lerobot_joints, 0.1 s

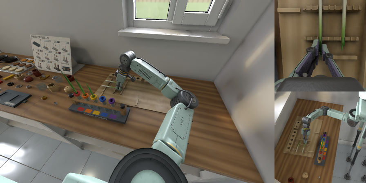R joints 25 81 -71 101 91 -91 -16, 692 275 34, 0 34 -94, 100 0 0, 8. Torso joints 617. Base. Camera 235 20 499, 68 18 -71, 25 -97 0
{"j1.pos": 25.5, "j2.pos": 81.3, "j3.pos": -70.7, "j4.pos": 101.4, "j5.pos": 90.6, "j6.pos": -91.3, "j7.pos": -15.6, "grip.pos": 6, "t1.pos": 616.8, "forward.pos": 0.0, "left.pos": 0.0, "turn_left.pos": 0.0}

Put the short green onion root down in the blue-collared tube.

{"j1.pos": 24.5, "j2.pos": 83.5, "j3.pos": -68.0, "j4.pos": 100.2, "j5.pos": 93.0, "j6.pos": -93.6, "j7.pos": -14.4, "grip.pos": 5, "t1.pos": 616.9, "forward.pos": 0.0, "left.pos": 0.0, "turn_left.pos": 0.0}
